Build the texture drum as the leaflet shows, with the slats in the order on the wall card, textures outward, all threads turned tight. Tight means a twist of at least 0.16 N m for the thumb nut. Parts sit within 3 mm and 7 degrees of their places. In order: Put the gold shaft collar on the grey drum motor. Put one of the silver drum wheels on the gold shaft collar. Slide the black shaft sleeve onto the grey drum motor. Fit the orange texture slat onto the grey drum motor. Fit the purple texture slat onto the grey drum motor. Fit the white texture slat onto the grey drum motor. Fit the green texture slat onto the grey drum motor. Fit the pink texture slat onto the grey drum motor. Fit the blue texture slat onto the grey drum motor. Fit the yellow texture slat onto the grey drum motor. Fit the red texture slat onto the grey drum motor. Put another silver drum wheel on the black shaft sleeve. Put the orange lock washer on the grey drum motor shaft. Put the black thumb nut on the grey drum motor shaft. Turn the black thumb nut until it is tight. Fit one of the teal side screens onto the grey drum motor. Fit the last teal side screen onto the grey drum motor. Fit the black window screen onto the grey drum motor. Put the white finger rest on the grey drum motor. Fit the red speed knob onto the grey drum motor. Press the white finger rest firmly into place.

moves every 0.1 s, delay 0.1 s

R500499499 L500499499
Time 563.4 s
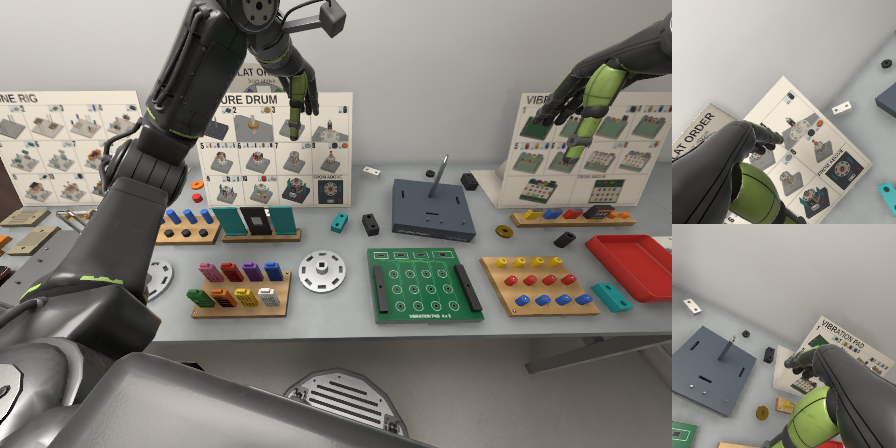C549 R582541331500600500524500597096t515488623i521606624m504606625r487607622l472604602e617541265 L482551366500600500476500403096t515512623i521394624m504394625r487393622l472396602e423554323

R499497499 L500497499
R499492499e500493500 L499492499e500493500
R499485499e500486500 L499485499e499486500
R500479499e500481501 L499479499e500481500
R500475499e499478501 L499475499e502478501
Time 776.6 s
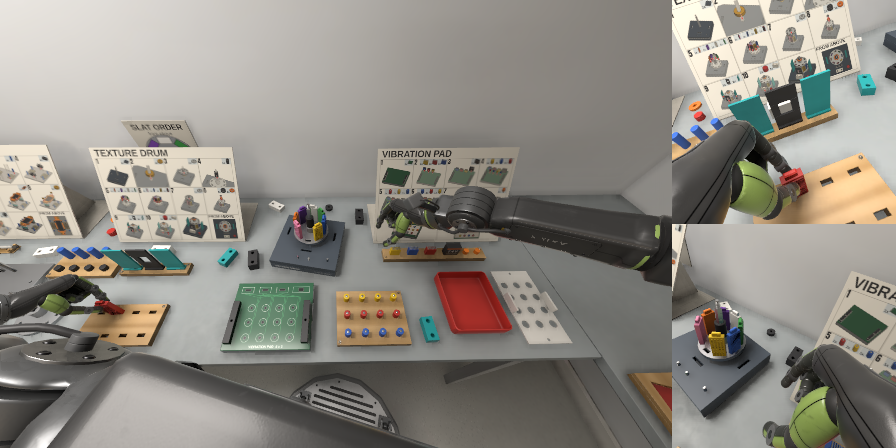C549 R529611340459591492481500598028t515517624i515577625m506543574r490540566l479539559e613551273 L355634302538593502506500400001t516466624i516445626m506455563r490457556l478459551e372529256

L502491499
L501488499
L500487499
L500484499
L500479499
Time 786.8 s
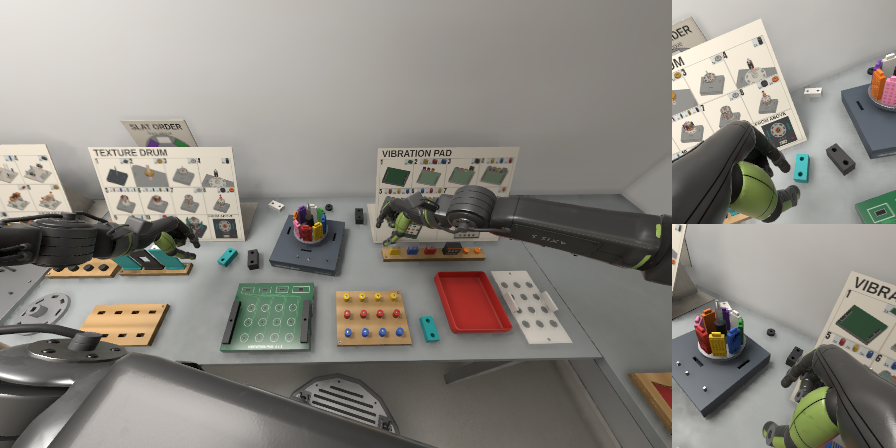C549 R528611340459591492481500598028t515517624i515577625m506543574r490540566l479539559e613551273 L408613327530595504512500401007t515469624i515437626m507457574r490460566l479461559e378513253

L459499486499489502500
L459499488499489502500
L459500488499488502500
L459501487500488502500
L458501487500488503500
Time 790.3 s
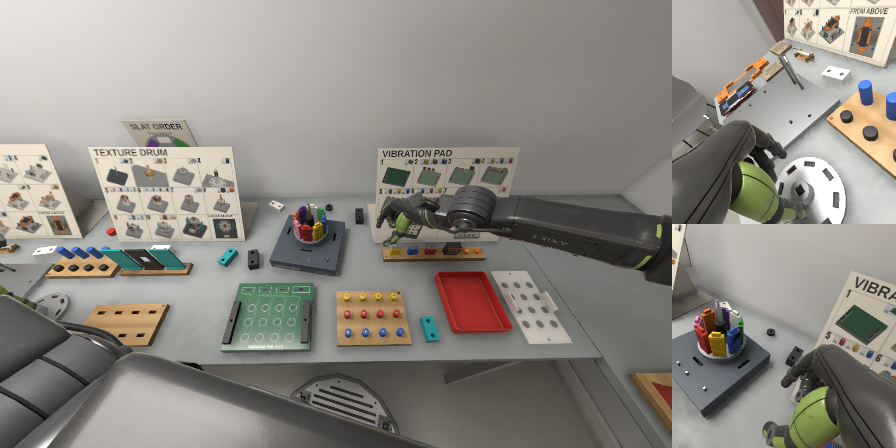C549 R529611340459591492481500598028t515517624i515577625m506543574r490540566l479539559e613551273 L303634303502599510599500483054t515494627i517410628m503440612r490460566l479461559e376532276

Li505489497m503468505
Lm502484500
hold
L501499498t500494501i501507501m501508500
L502504497501499500500t500488501i500512501
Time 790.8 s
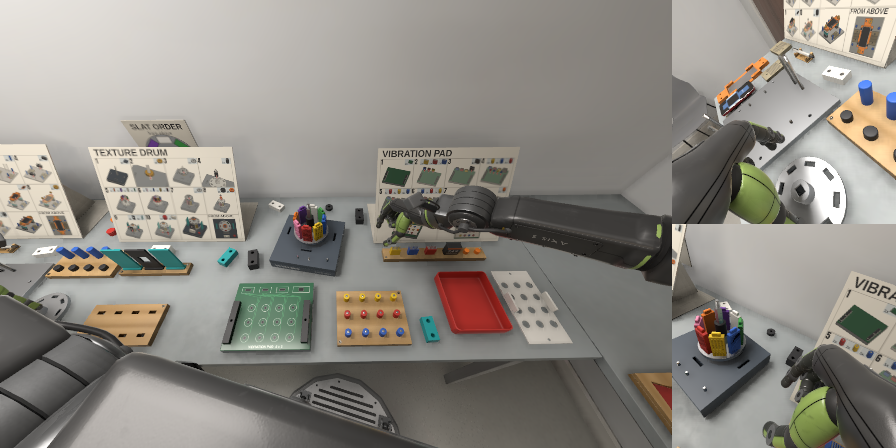C549 R529611340459591492481500598028t515517624i515577625m506543574r490540566l479539559e613551273 L303634303502599510599500483096t515512623i523395624m506395626r490460566l479461559e376532276

L503509496t500485501i500513501m500511500
L504510496t500487500i500511500m500512500
L504509496t500487500i500511500m500512500
L503508497500499500500t500487500i500510500m500512500
L502507498t500494500i500510500m500505500
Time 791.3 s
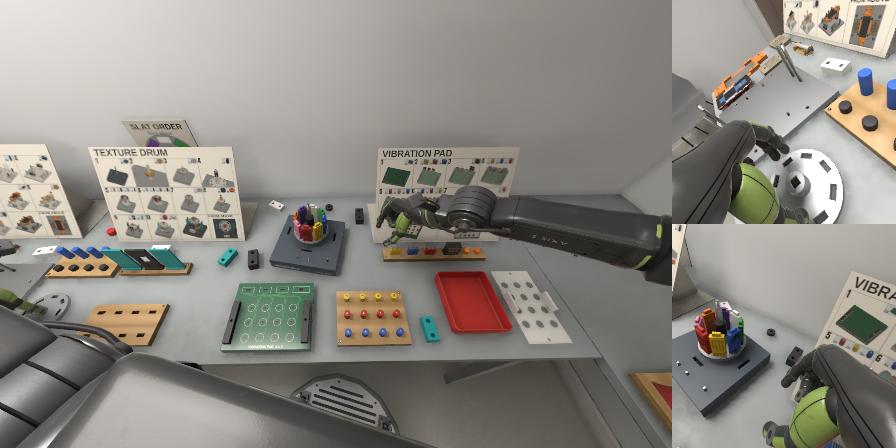C549 R529611340459591492481500598028t515517624i515577625m506543574r490540566l479539559e613551273 L304639302502599511599500484061t515491624i523415626m506416626r490460566l479461559e374535273

L501507498t500497500i500505500m500505500
L501506498t500501500i500500499m500501500
L500506498t500496499i500501499m500504499r500500499
L501506499t500497500i500502500m500502500r500501500
Lt500496500i500503500m500503499r500500499
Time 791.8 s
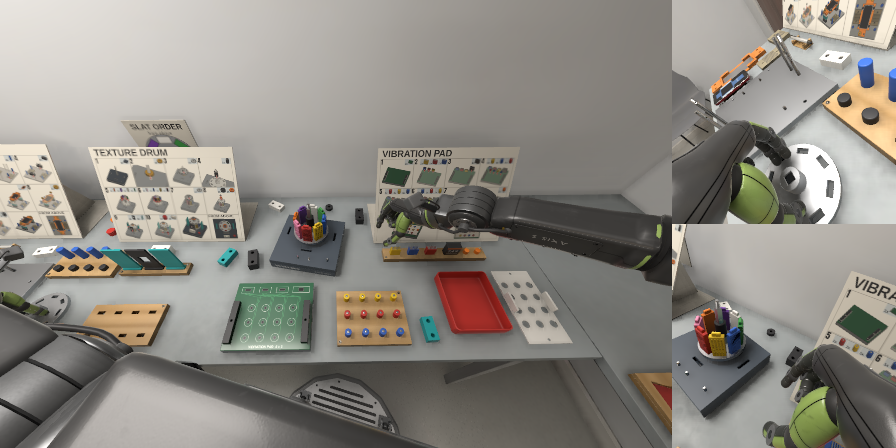C549 R529611340459591492481500598028t515517624i515577625m506543574r490540566l479539559e613551273 L304644301502599511599500485047t515484624i523421625m506422625r490460566l479461559e373538273

Lt500500501i500500501m500501500r500500501
Li501500500m500499500
Lt500501500m500499500
hold
Lt500498500i500501500m500501500
Lt500495500i499505500m500504500
Lt500495500
Lt500495500i500505500m500504500
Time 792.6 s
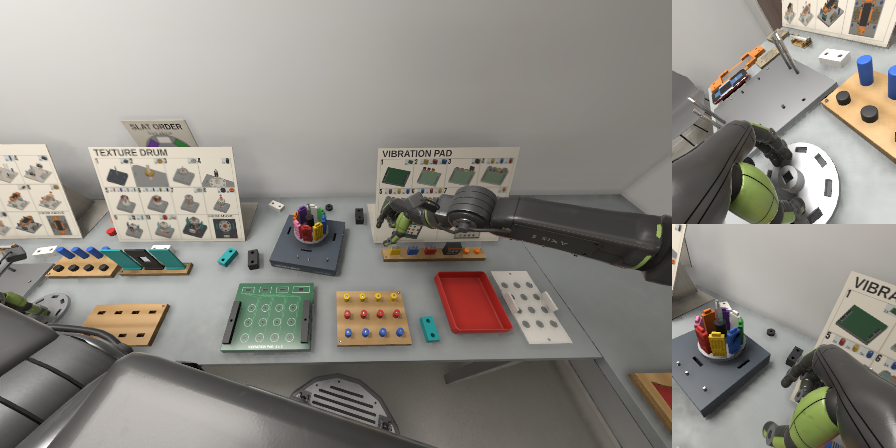C549 R529611340459591492481500598028t515517624i515577625m506543574r490540566l479539559e613551273 L304644301502599511599500485042t515482625i524425625m506424625r490460566l479461559e373539273

Lt500495500i500504500m500504500
Lt500496500i500504500m500504500
Lt500495500i500504500m500504500
Lt500495500i500504500m500504500
Lt500495500i500504500m500504500
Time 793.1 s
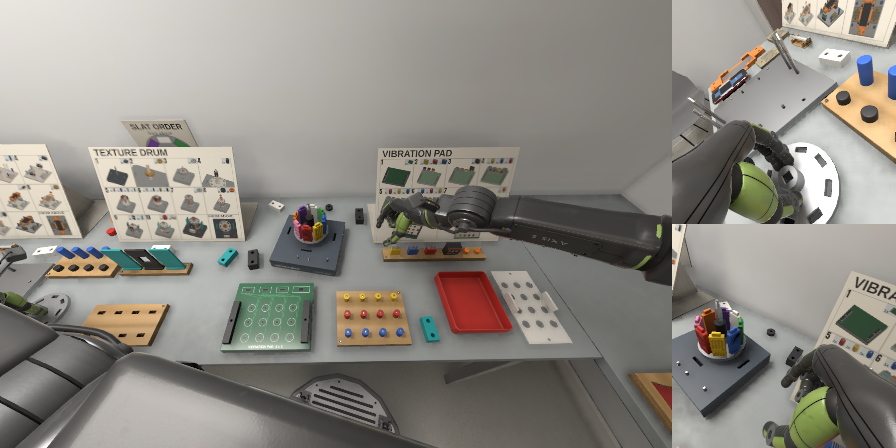C549 R529611340459591492481500598028t515517624i515577625m506543574r490540566l479539559e613551273 L304644301502599511599500485028t515475625i524432625m506431625r490460566l479461559e373539273

Lt500500499i500504500m500504500
Li500499500m500504500
L501499498i500499500m500504501
Lm500502500
Lt501490498i499506499m500503498r500500498l500500499
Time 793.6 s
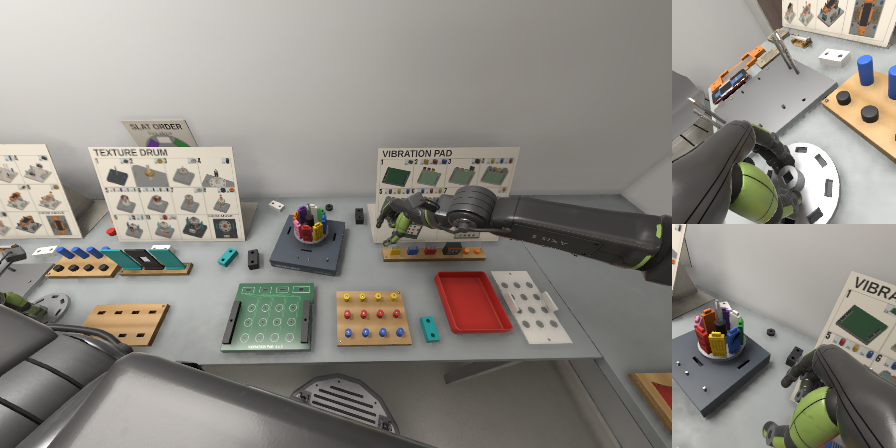C549 R529611340459591492481500598028t515517624i515577625m506543574r490540566l479539559e613551273 L304644301502599511599500485024t515474624i524433626m506436626r490460566l479461559e373539272

Lt501483496i499510498m500506497r500500497l500500497
Lt501488497i499507498m500505497r500500497
Lt501486496i499508497m500506497r500500497l501500497
L501497499t502482495i498510497m500508497r500500497
L501494499r500500497l501499498
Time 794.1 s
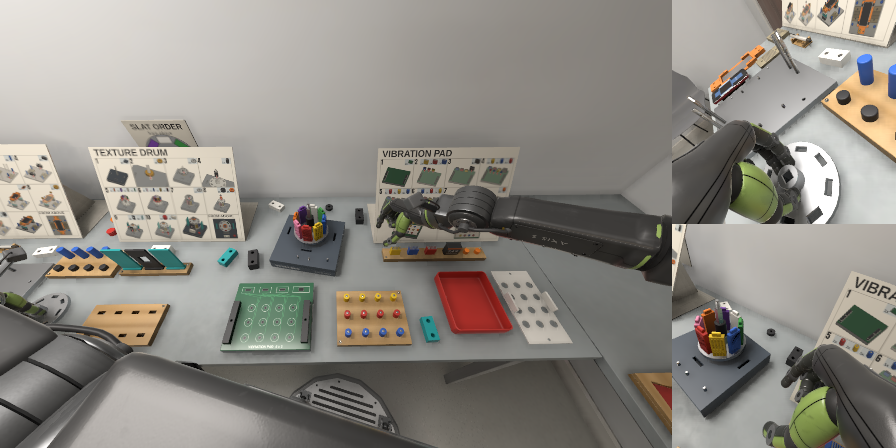C549 R529611340459591492481500598028t515517624i515577625m506543574r490540566l479539559e613551273 L304644301502599511599500485020t515472624i524435625m506437624r490460562l479461556e373539272

L501490498r500500497l500500498
L501488498t502481494i499512497m499509496l500500498
L501486499t501483495i499511497r500499497l500500498
L501480498t502480493i498512496
L502474498t502477492i498513496m500510496l500499499
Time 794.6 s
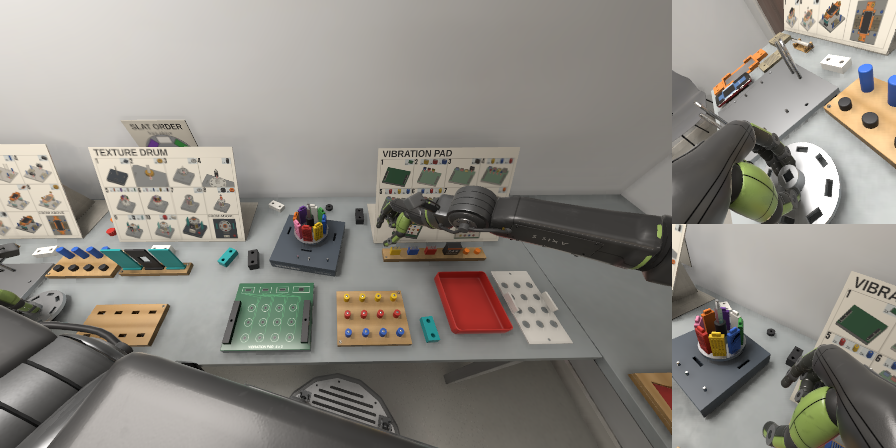C549 R529611340459591492481500598028t515517624i515577625m506543574r490540566l479539559e613551273 L304640301502599511599500485020t515471624i524435626m506438624r490459558l479460553e374536273

L504471499500502500500t503474491i498515495m500511495r499499499
L508471500500504500500l500499499
L514474501500507500500r500499499l500499499
L520478502500510500500r500499499
L526482503500513500500
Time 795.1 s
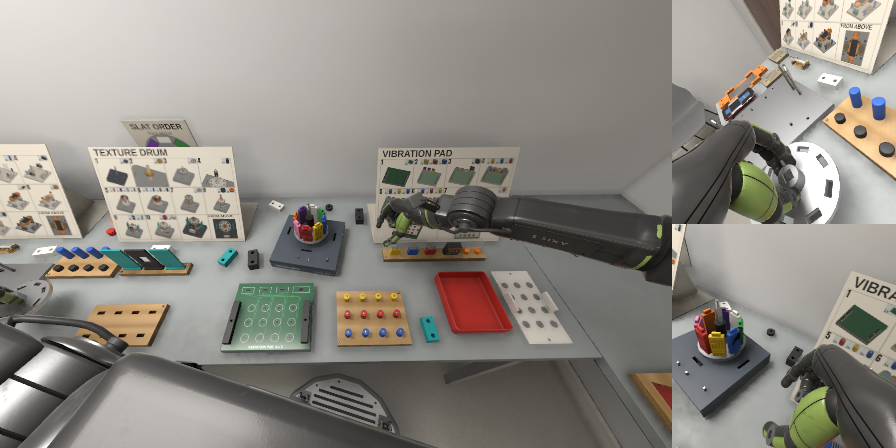C549 R529611340459591492481500598028t515517624i515577625m506543574r490540566l479539559e613551273 L308626302502599510597500477019t515471624i525436626m506437625r490458557l478459551e377523270

L529485503500515500500
L530487504500516500500
L530487506500515500500
L530487506500515500500
L530486507500516499500
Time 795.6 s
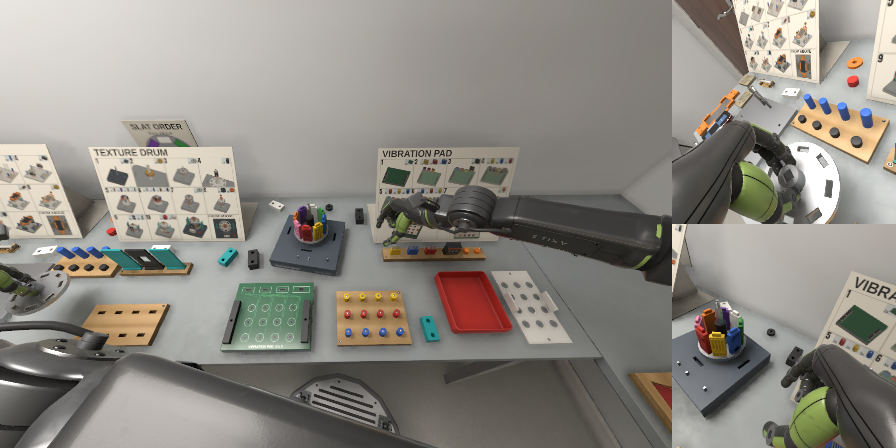C549 R529611340459591492481500598028t515517624i515577625m506543574r490540566l479539559e613551273 L324619306504599509587501451019t515471624i525436626m506437625r490458556l478459551e378514256

L530486506500516499500
L530486505500516500500
L532487506501516499500
L534487507501516499500
L537487507500515500500
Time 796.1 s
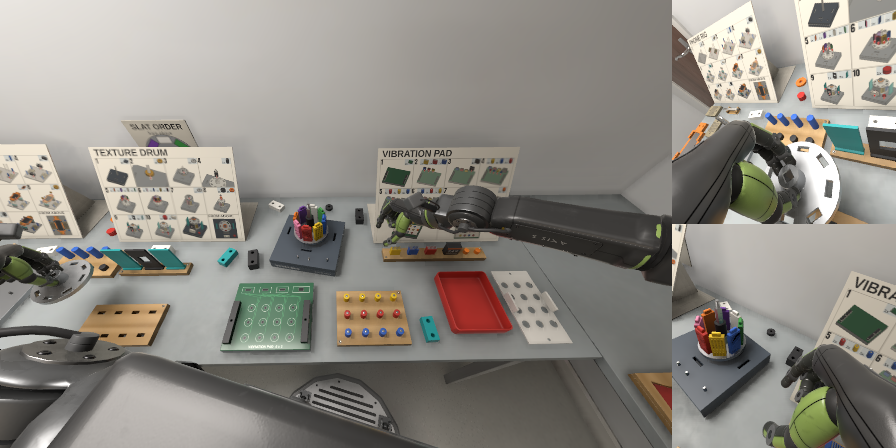C549 R529611340459591492481500598028t515517624i515577625m506543574r490540566l479539559e613551273 L341613310508599507568500427019t515471624i525436626m506437624r490458556l478459551e381508247

L540487508500515500500
L541489509500515500500
L542490510500515499500
L543492509500515499500
L543492509500514500500
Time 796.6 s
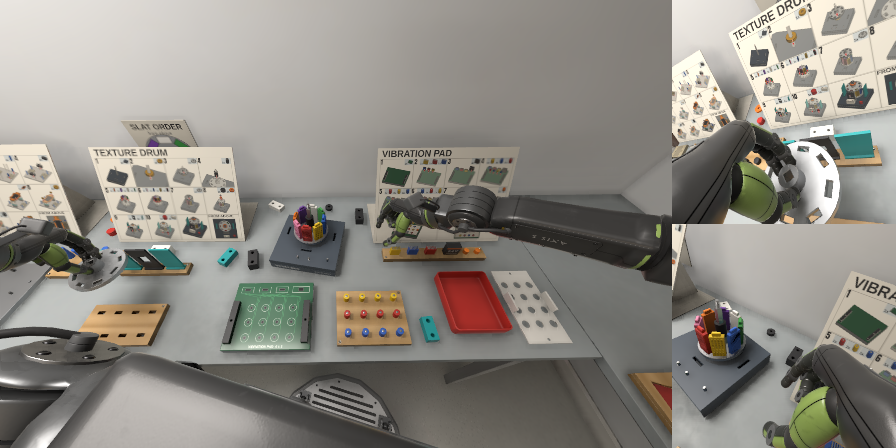C549 R529611340459591492481500598028t515517624i515577625m506543574r490540566l479539559e613551273 L363608315509599504545500411019t515471624i525436626m506437624r490458556l478459551e385503244

L544492510500513500500
L543492510500512499500t504475490i496516494r500499499
L544491510501513499500
L543491509501513500500
L544491509500513500500
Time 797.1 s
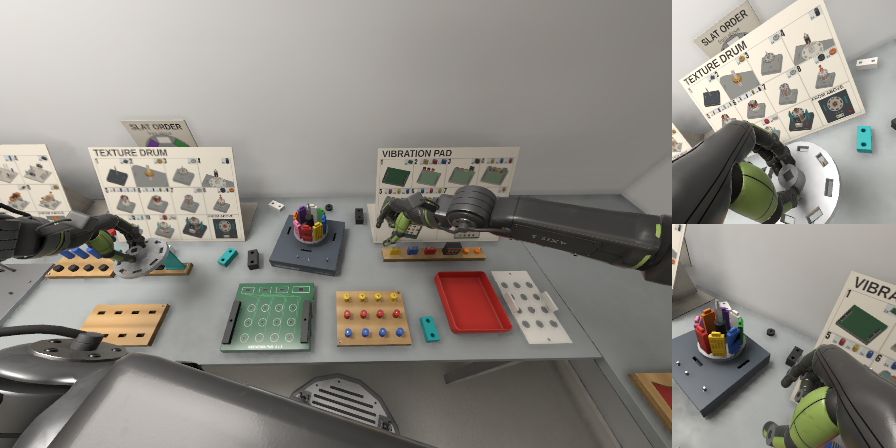C549 R529611340459591492481500598028t515517624i515577625m506543574r490540566l479539559e613551273 L386604321510599502521500402019t515470624i524435626m506438624r490457556l478459551e388499247

L543491511500513499500
L544491512500513499500
L543491513500512500500
L542490512501511500500
L541490512501511499500
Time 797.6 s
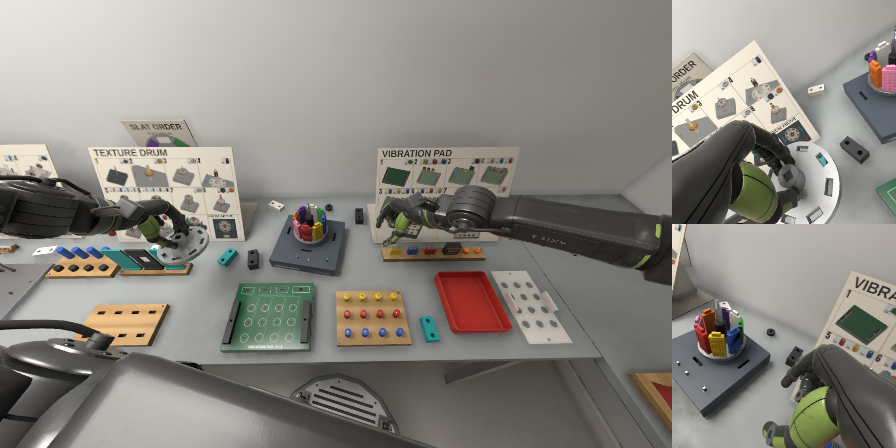C549 R528611340459591492481500598028t515517624i515577625m506543574r490540566l479539559e613551273 L410600328510600499497499400019t515470624i524435625m506438624r490457556l478459551e392495256

L541491513500510499500
L540492515500508500500
L541493518501507500500
L540494520501506499500e519496530
L540495520501504499500e523496531
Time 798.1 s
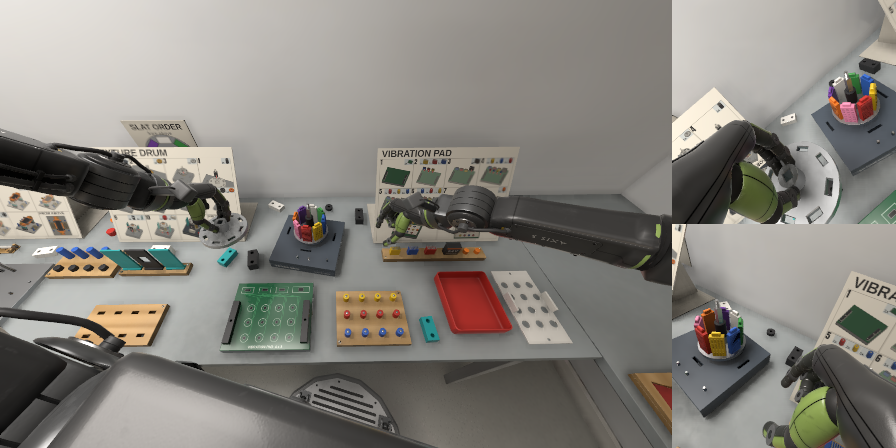C549 R528611340459591492481500598028t515517624i515577625m506543574r490540566l479539559e612551273 L432597337510599498481500402019t515470624i524435625m506438624r490457556l478459551e400491269

L539496519501503500500e523498529
L537496519501503500500e518502526
L533495518500503499500e511506522
L533495519500503499500e508509521
L535496521501503500500e508512523
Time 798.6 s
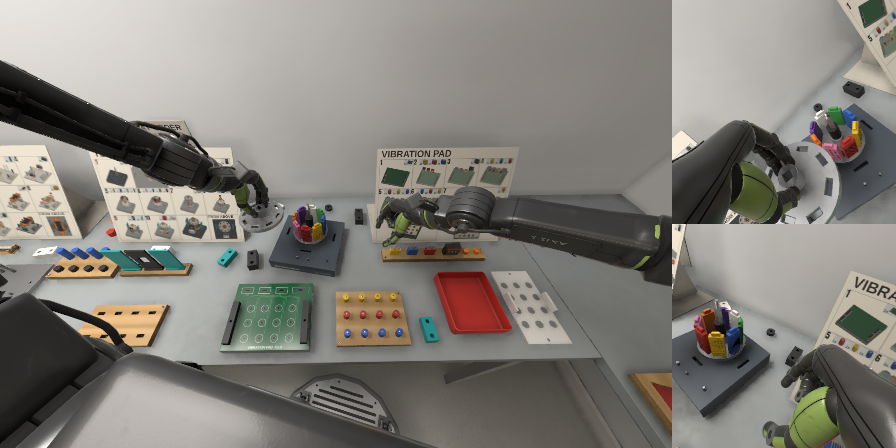C549 R528611340459591492481500598028t515517624i515577625m506543574r490540566l479539559e612551273 L452596348510599497475499403019t515470624i524435625m506438624r490457556l478459551e411491284

L537496522501503500500e508514525
L537496521501503500500e507515525
L532497516500503499500e506515521
L523497511500502499500e504512515
L514498508e503510511
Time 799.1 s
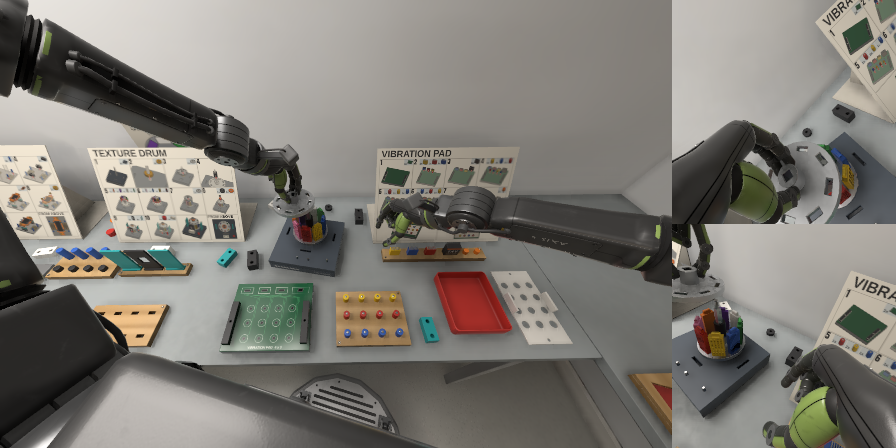C549 R528611339459591492481500598028t515517624i515577625m506543574r490540566l479539559e612551273 L470596359510599496469499405019t515470623i524435625m506438624r490457556l478459551e415498296

L510499506501501500500e503508510
L508502505t503476492m500510496e502509510
L508504505e502510510
L508505504e501511510
L507505504e500511510
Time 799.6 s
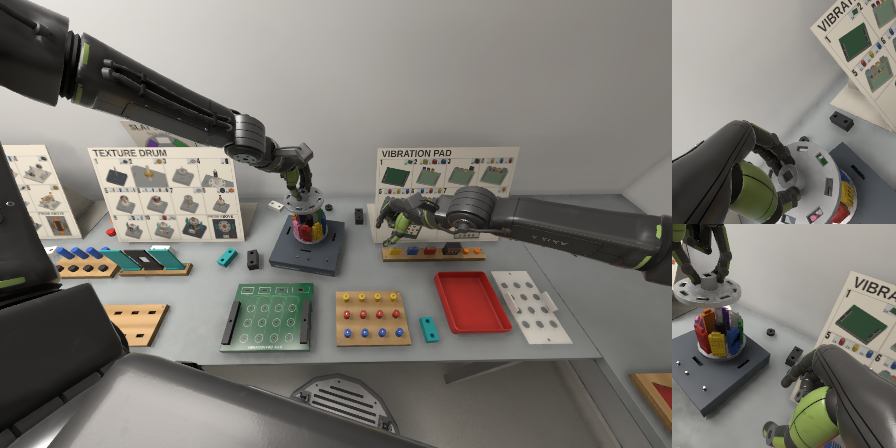C549 R528611339459591492481500598028t515517624i515577625m506543574r490540566l479539559e612551273 L476597363509599496468500405019t515471624i524435625m506438625r490457556l478459551e416502301

L504504502
hold
hold
hold
hold
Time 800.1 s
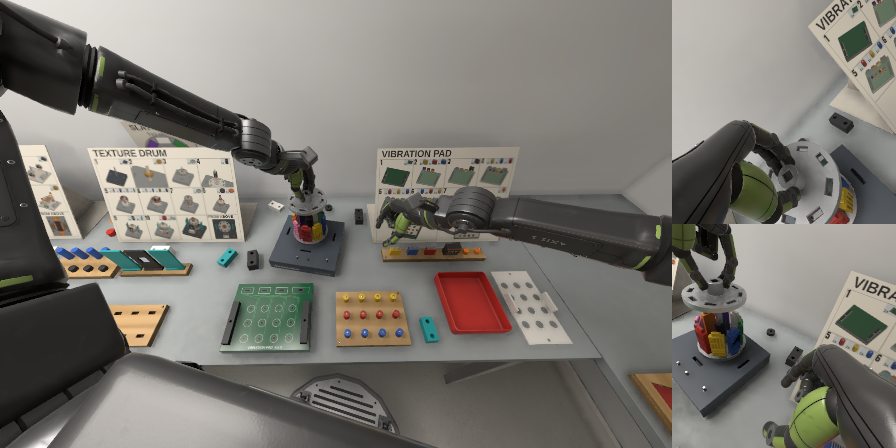C549 R528611339459591492481500598028t515517624i515577625m506543574r490540566l479539559e612551273 L477599364510599497468500405019t515471624i524435625m506438625r490457556l478459551e416506304

L501499497501500501500
L501500497503499502500e497506503
L500502497e494510504
L499503498501499501500e494510504
L500502498e496509504
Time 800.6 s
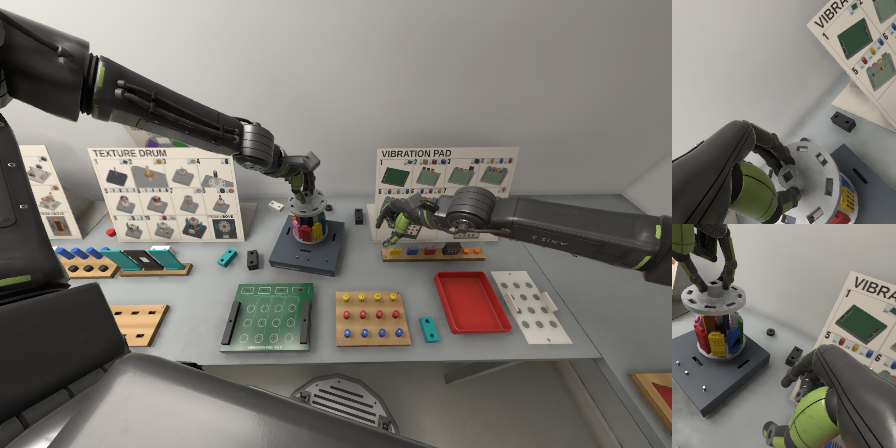C549 R528611339459591492481500598028t515517624i515577625m506543574r490540566l479539559e612551273 L477600364508600499469502405019t515471624i524435625m506438625r490457556l478459551e414508304

L501502498e496509504
L500504498t502475491e496510504
L500504499e496510504
L500505499e496511505
L501504499e496510505
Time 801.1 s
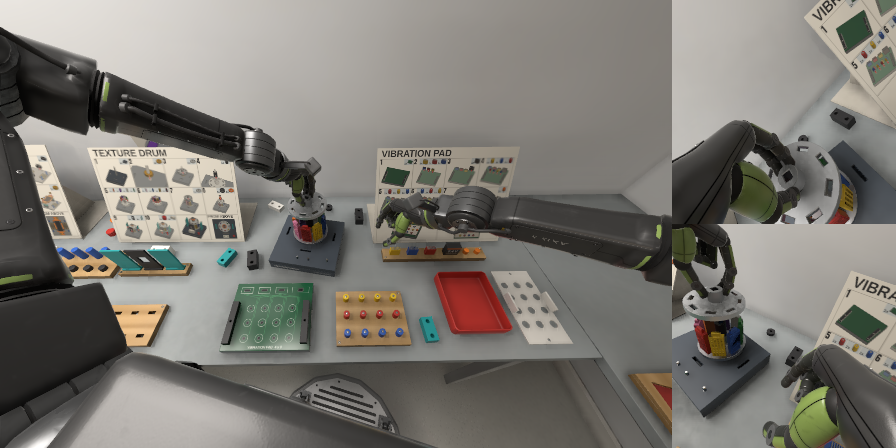C549 R528611339459591492481500598028t515517624i515577625m506543574r490540566l479539559e612551273 L477603364507600499469502405019t515471624i524435625m506438625r490457556l478459551e411513306

L500504499e497510504
L500502499e497509503
L500502498e498507502
L501501498
hold
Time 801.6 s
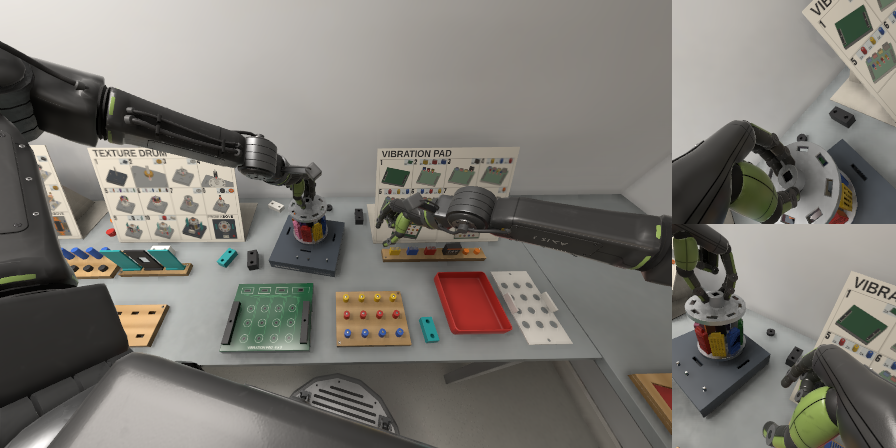C549 R528611339459591492481500598028t515517624i515577625m506543574r490540566l479539559e612551273 L477606363507600500469502405019t515471624i524435625m506438625r490457556l478459551e409517308

L500499499
hold
hold
L501500499
L501503498501499501500
L501504498
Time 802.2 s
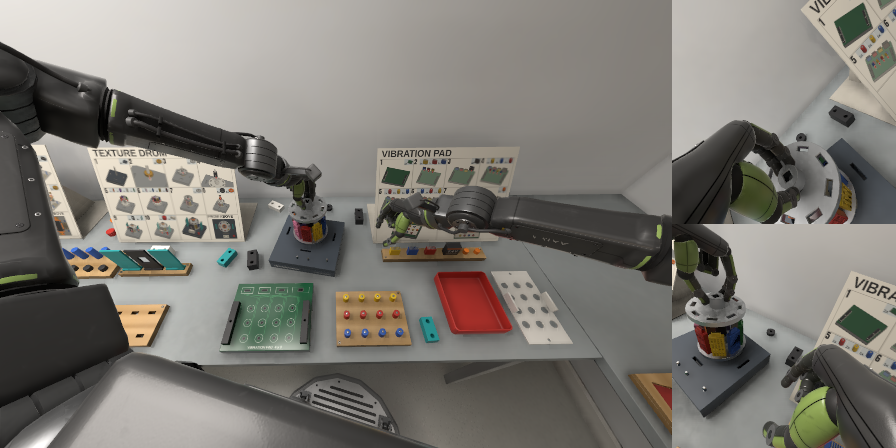C549 R528611339459591492481500598028t515517624i515577625m506543574r490540566l479539559e612551273 L477607364507600499469502405019t515471624i524435625m506438625r490457556l478459551e409518308

L501504498
L500504499500499501500
L500505499
L500505498500499500500
L500504498501498500500
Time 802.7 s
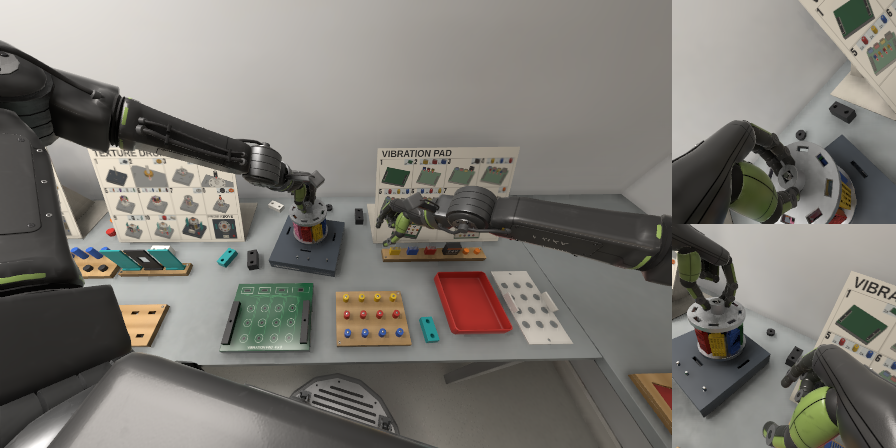C549 R528611339459591492481500598028t515517624i515577625m506543574r490540566l479539559e612551273 L477610364505600500471502404019t515471624i524435625m506438625r490457556l478459551e410520310

L500501498
L500499498500500500500
hold
hold
L501499498500499500500
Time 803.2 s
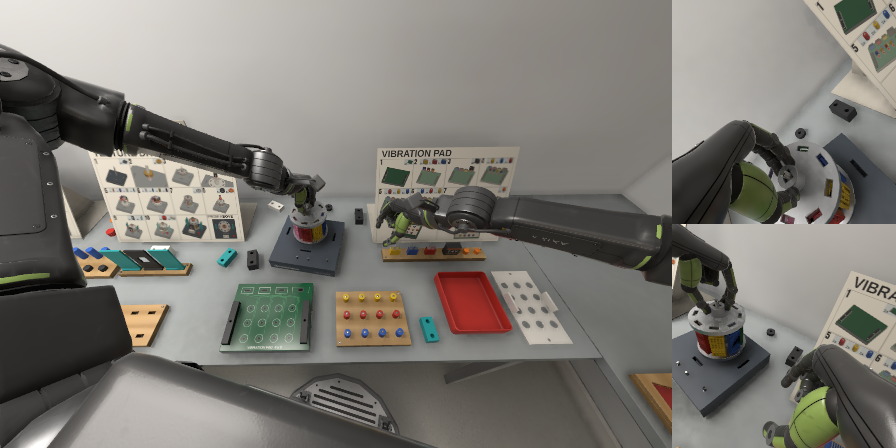C549 R528611339459591492481500598028t515517624i515577625m506543574r490540566l479539559e612551273 L477612363505600501472502404019t514470624i524435625m506438625r490457556l478459551e410521310

L501501498
L501501498
L501501498
L501501498
L501502498
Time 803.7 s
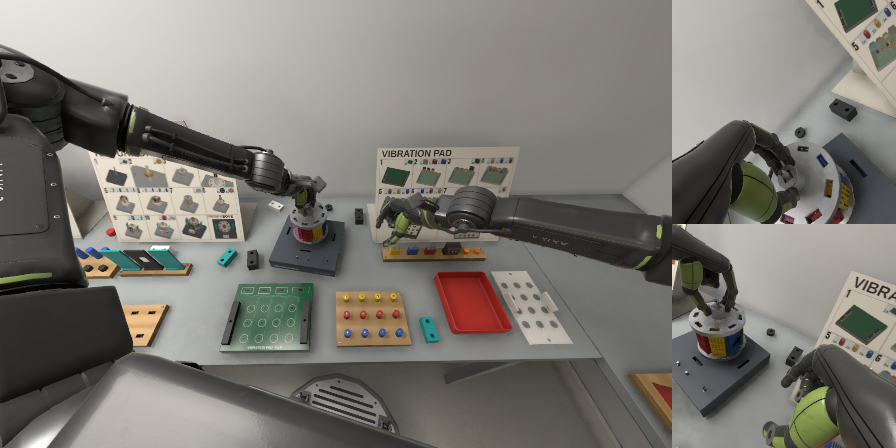C549 R528611339459591492481500598028t515517624i515577625m506543574r490540566l479539559e612551273 L477613363505600501473502404019t514470624i524435625m506438625r490457556l478459551e410522311

L501502498
L501501498t505476491i497517494
L501501498
L501501498
hold
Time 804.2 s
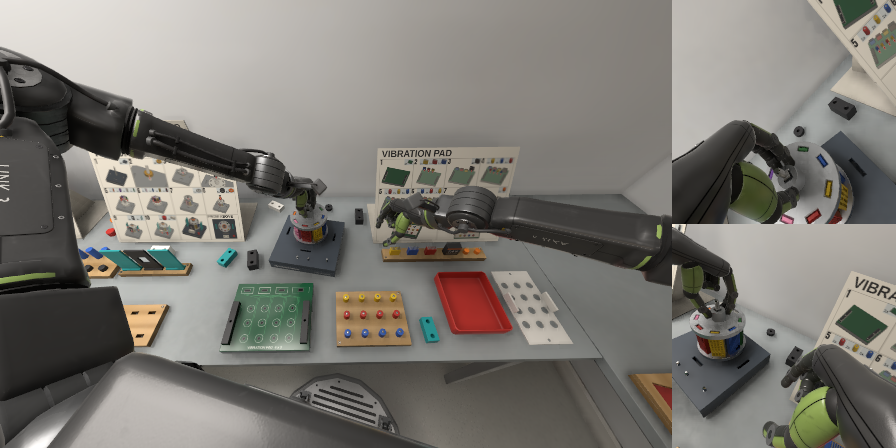C549 R528611339459591492481500598028t515517624i515577625m506543574r490540566l479539559e612551273 L477614363505600501473502404019t514471624i523435625m506438625r490457556l478459551e411523311

hold
L501502498
L501503498
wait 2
L501504498t503487496i499509497m500505498
Lt500499500i500500501m500501500
Lt500502500i500498500m500498500
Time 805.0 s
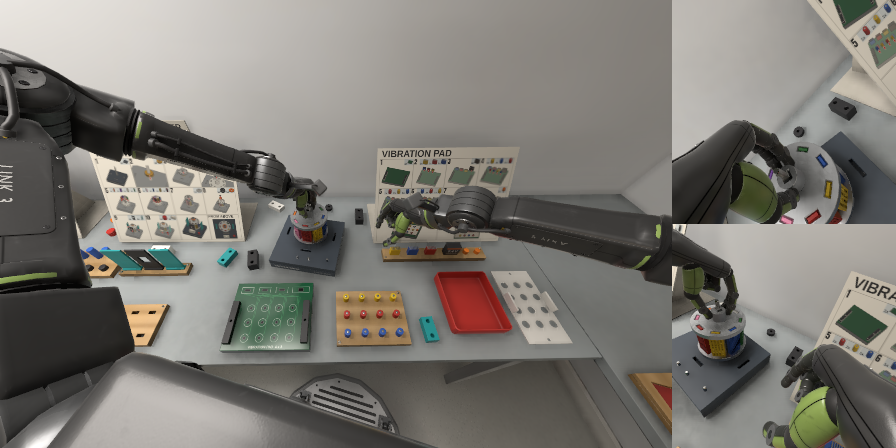C549 R528611340459591492481500598028t515517624i515577625m506543574r490540566l479539559e612551273 L478615364506600501473503404020t514472624i523436625m506438625r490457556l478459551e411524312

L500503497t500504500i500496500m500495500
Lt501510500i500490499m500489500r500501502l500501501
L500499498i500489499m500488500r500503503l500502505
Lt501505500i500494500m501492500r500502506
Li500499500m501498500r500501504
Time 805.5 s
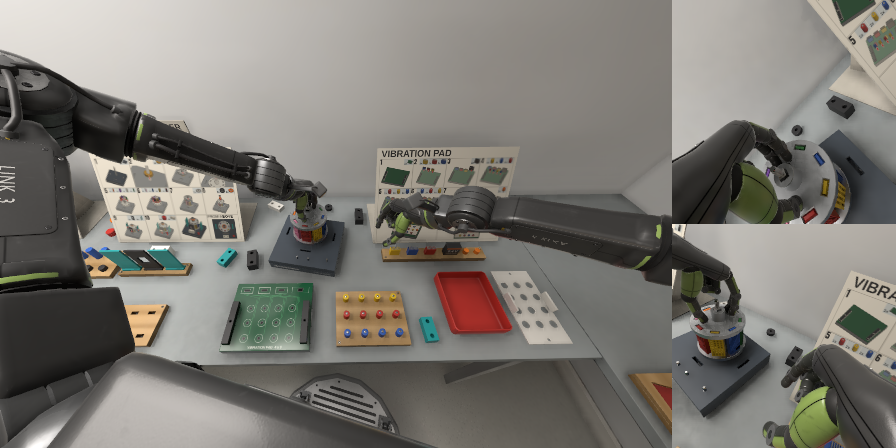C549 R528611339459591492481500598028t515517624i515577625m506543574r490540566l479539559e612551273 L477616363506600501473502404042t514481624i523424625m506425625r490459558l478460554e411524312

Ll501500502
Lr500500502
Ll500500502
Lr500500502l500500502
Lr500500502
Lr500500502l500500502
Lr500500502
hold
L499499499
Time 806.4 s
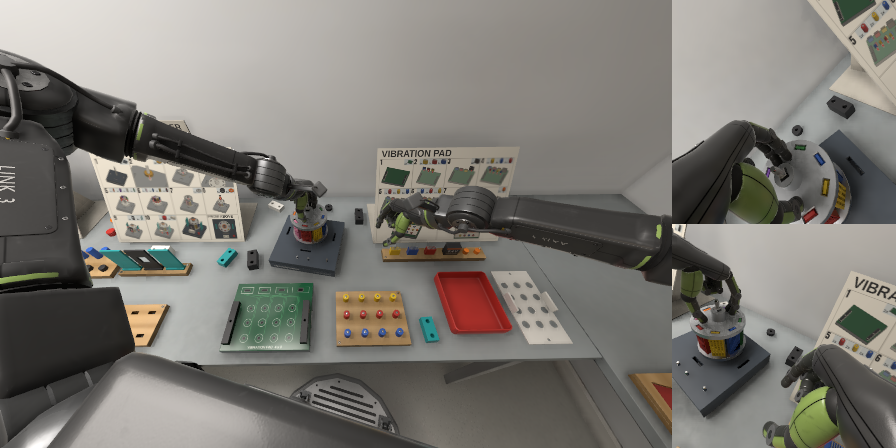C549 R528611339459591492481500598028t515517624i515577625m506543574r490540566l479539559e612551273 L477616363506600501473502404042t515481624i523424625m507424625r490460565l478461559e411524312

hold
hold
hold
L501491499500499501500
L501484499500499502500
L501481498500500502500
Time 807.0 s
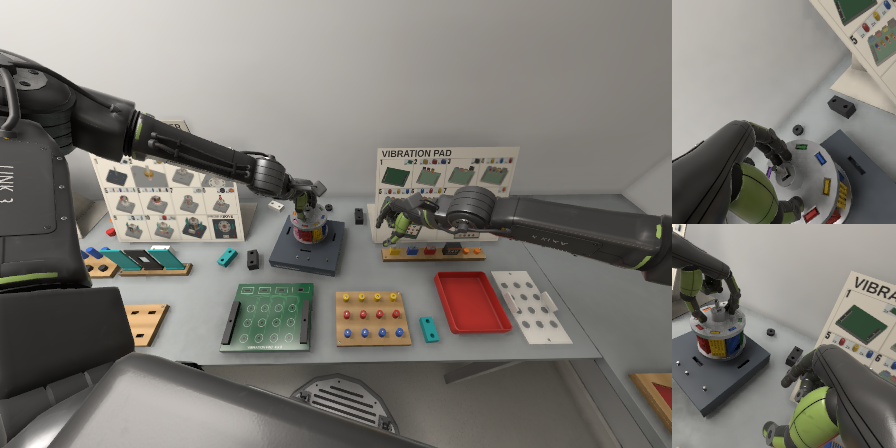C549 R528611339459591492481500598028t515517624i515577625m506543574r490540566l479539559e612551273 L477614363505600501474502404042t515481624i523424625m507425625r490460566l478461560e411523311

L500480499500500502500
L499480499500500502500
L497480498500500502500
L492483497499500502500
L486487496
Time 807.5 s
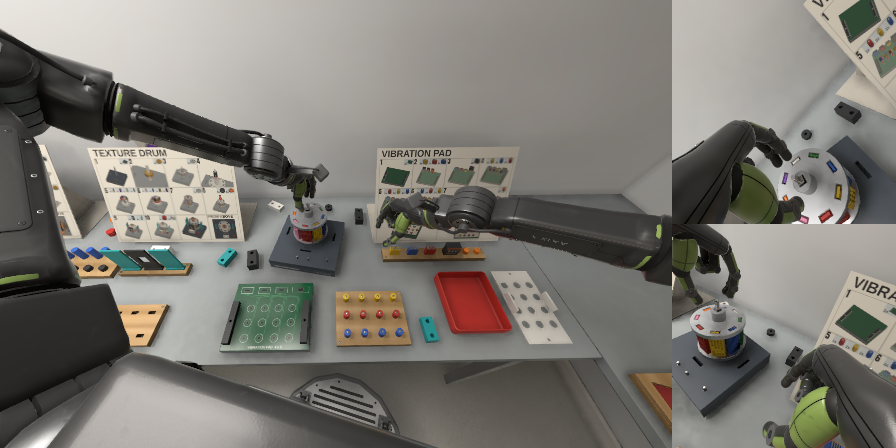C549 R528611339459591492481500598028t515517624i515577625m506543574r490540566l479539559e612551273 L477604363501600501474501404042t515481624i523424625m507425625r490460566l478461560e411516308

L477492495
L469496493
L462498491
L458498491
L458498492500499501500
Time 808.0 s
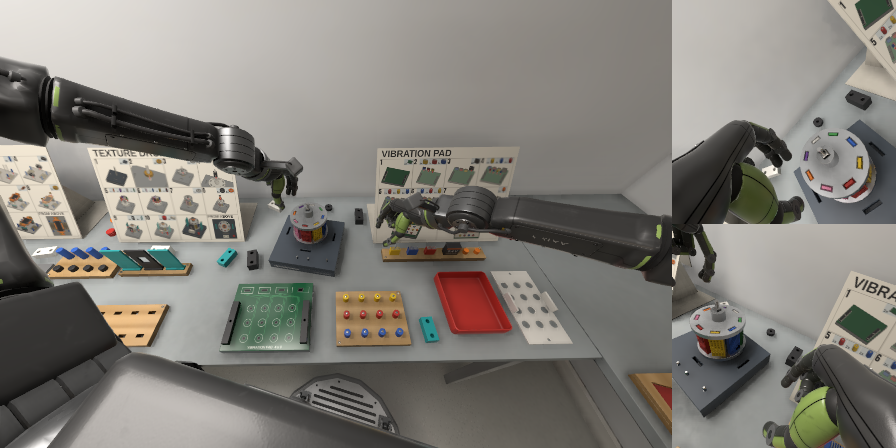C549 R528611339459591492481500598028t515517624i515577625m506543574r490540566l479539559e612551273 L463600360501600500474500404042t515481624i523424625m507425625r490460566l478461560e399515299

L458498493
L458498492
L458499491
L457500492500499500500
L459501492e476528469
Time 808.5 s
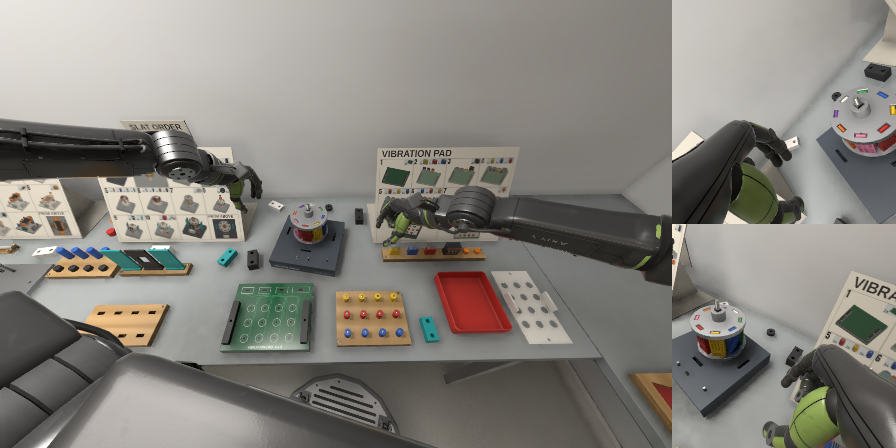C549 R528611340459591492481500598028t515517624i515577625m506543574r490540566l479539559e612551273 L439600356500600500474500403042t515481624i523424625m507425625r490460566l478461560e381524282

L461503492e485512473
L462503492e493496477
L460503493e497487480
L458505494500499501500e500485483
L457506495
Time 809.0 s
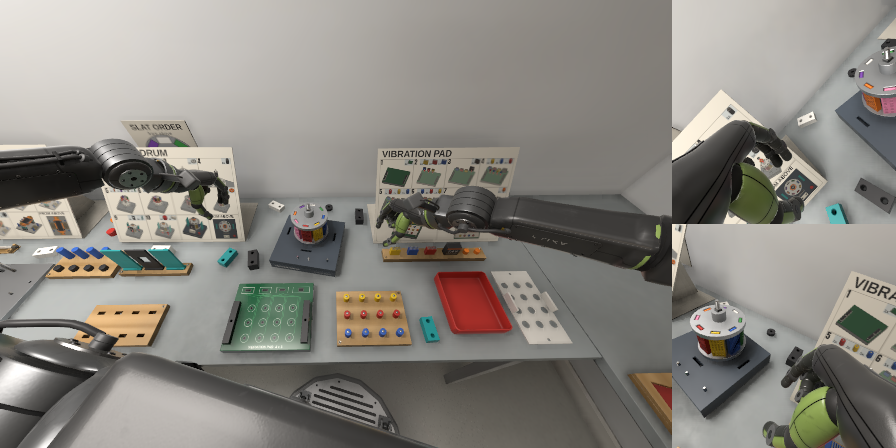C549 R529611340459591492481500598028t515517624i515577625m506543574r490540566l479539559e613551273 L417603353501600500475500403042t515481624i523424625m507425625r490460566l478461560e374529267

L458507495
L458506495500499501500
L458505496
L460504497
L463504497
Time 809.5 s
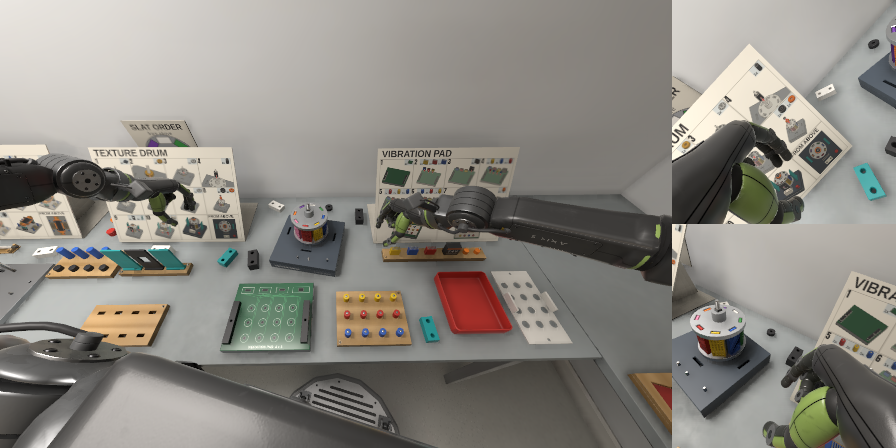C549 R528611340459591492481500598028t515517624i515577625m506543574r490540566l479539559e613551273 L394606351500600500477501403042t515481624i523424625m507425625r490460566l478461560e373526260

L472503497
L481502497499499500500
L491500498
L498499499500500501500
hold
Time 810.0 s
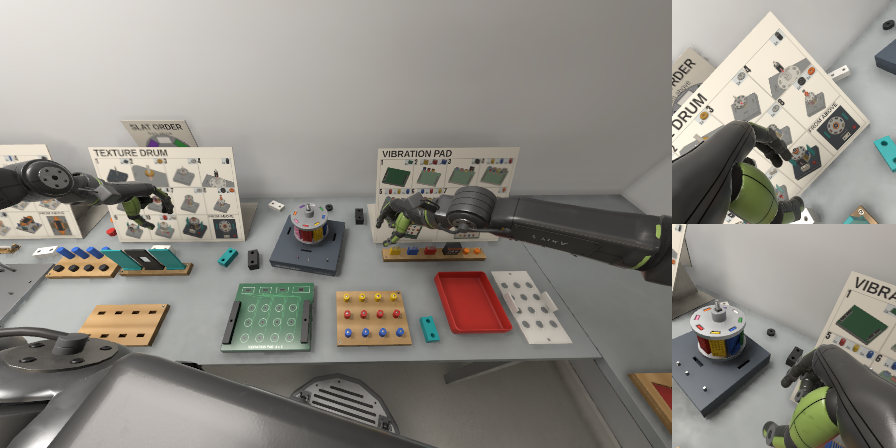C549 R529611340459591492481500598028t515517624i515577625m506543574r490540566l479539559e613551273 L380608350501600500478500403042t515481624i523424625m507425625r490460566l478461560e371531258

hold
hold
L500498498
hold
R499499498499500502500
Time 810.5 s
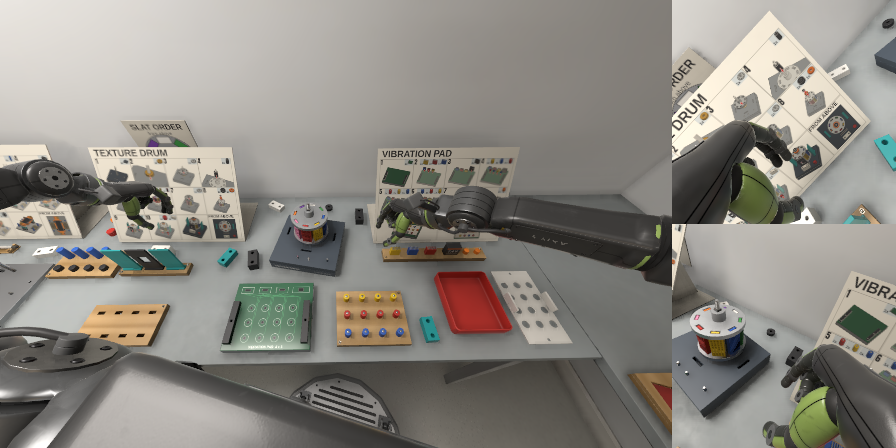C549 R529611340459591492481500598028t515517624i515577625m506543574r490540566l479539559e613551273 L380608350500600500477500403042t515481624i523424625m507425625r490460566l478461560e371531258

R496498496497501505500
R492496495496503508500 L501499499
R487494494494504512500
R484492492492505515500
R482489491489507519500
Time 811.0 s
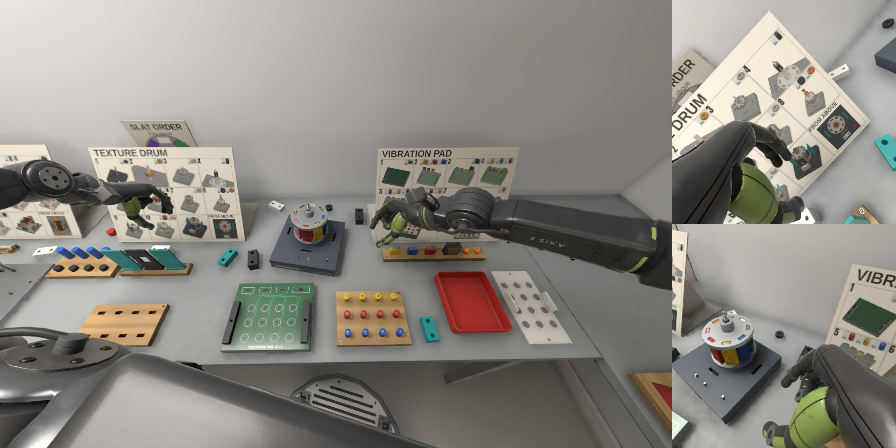C549 R523609338445583488486505599028t515517624i515577625m506543574r490540566l479539559e613553273 L380609350500600500477500403042t515481624i523424625m507425625r490460566l478461560e371531258

R480486491487508523500
R479482492485509525500
R479478493482511528500
R481474496480512532500
R485470499477514534500e501517495
